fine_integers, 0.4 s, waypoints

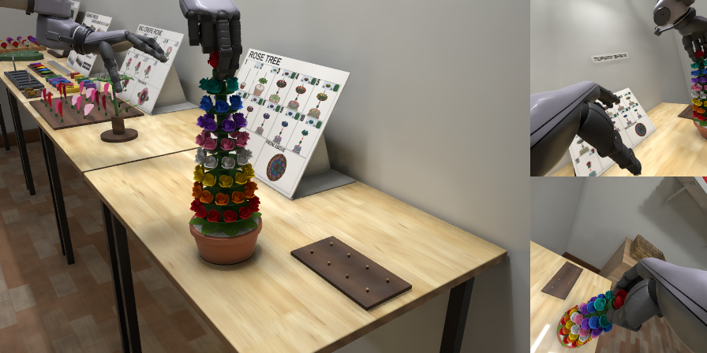R 489 -365 328, -1 0 -100, -19 -98 0, 24, tips 15 25 124, 22 63 125, 5 65 125, -12 42 57, -28 39 52. L 497 34 258, 31 -59 -75, -76 32 -56, 96, tips 15 12 123, 26 -105 124, 5 -106 125, -16 -106 122, -40 -102 103. Base. Camera 118 -1032 468, 52 76 -39, 83 -56 0
48895,-36532,32841,31276,-2937,-93,2408,1539,2496,12398,2188,6286,12491,500,6521,12481,-1170,4245,5741,-2753,3924,5212,49665,3426,25757,14466,-25266,11063,9600,1505,1204,12307,2592,-10547,12442,500,-10624,12529,-1612,-10634,12169,-3973,-10205,10317,0,0,0

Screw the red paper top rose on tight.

48809,-36476,32734,31285,-2936,-102,4681,1535,1551,12405,2275,7719,12520,500,7578,12483,-1157,4033,6541,-2742,3788,5824,49637,3413,25749,14467,-25265,11062,9600,1500,1194,12310,2591,-10540,12445,500,-10616,12531,-1611,-10632,12169,-3972,-10201,10319,5,-2,1
